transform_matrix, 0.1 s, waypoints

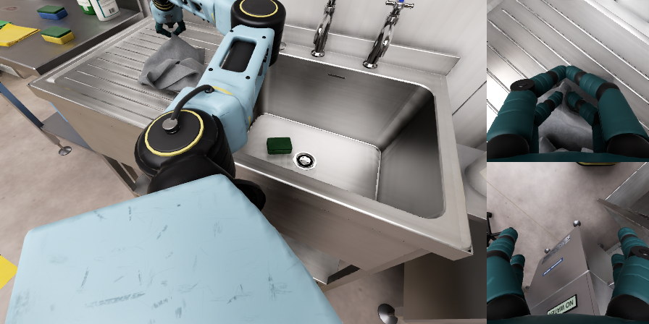R 418 -242 1033, 0 0 -100, 0 100 0, 112, tips 19 -66 131, 19 66 131, -19 66 131, -19 -66 131. L 122 872 995, 5 67 -74, 100 -8 0, 0, tips 19 3 132, 19 -7 132, -19 -12 132, -19 6 132. Camera 78 71 1300, 20 56 -80, 94 -34 0
right matrix: -1.000 0.000 -0.002 0.418 0.000 1.000 -0.002 -0.242 0.002 -0.002 -1.000 1.033; gripper: 0.112; thumb: 0.019 -0.066 0.131; index: 0.019 0.066 0.131; middle: -0.019 0.066 0.131; ring: -0.019 -0.066 0.131
left matrix: 0.058 0.997 0.054 0.122 0.742 -0.079 0.666 0.872 0.668 0.002 -0.744 0.995; gripper: 0.000; thumb: 0.019 0.003 0.132; index: 0.019 -0.007 0.132; middle: -0.019 -0.012 0.132; ring: -0.019 0.006 0.132

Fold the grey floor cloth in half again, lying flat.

right matrix: -1.000 0.000 -0.002 0.418 0.000 1.000 -0.001 -0.241 0.002 -0.001 -1.000 1.033
left matrix: 0.115 0.990 0.087 0.113 0.795 -0.144 0.589 0.834 0.595 0.001 -0.804 1.012; thumb: 0.019 -0.011 0.124; index: 0.019 0.016 0.120; middle: -0.019 0.010 0.121; ring: -0.019 -0.016 0.119
